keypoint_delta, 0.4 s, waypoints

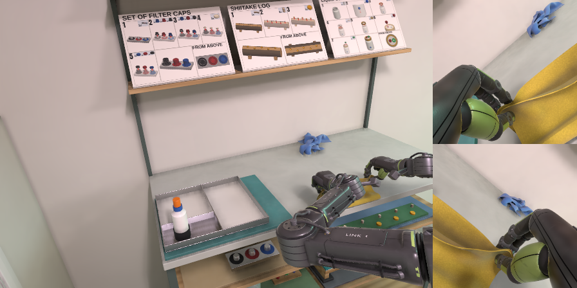R 555 621 935, -15 91 39, -33 -42 85, 0, tips 16 43 123, 22 56 126, 6 53 124, -10 43 56, -22 42 51. L 349 622 870, -5 91 41, 12 42 -90, 0, tips 16 -41 123, 22 -57 125, 2 -52 124, -10 -43 56, -22 -42 51. Base. Camera 699, -4 41 91, 100 9 0

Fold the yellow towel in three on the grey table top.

R492509523510507478509511479t503527486i498482492m500487493r500500500l501499500 L495508525504508475503513477t504470484i498518492m503512493r500501500l501500500 B500500500
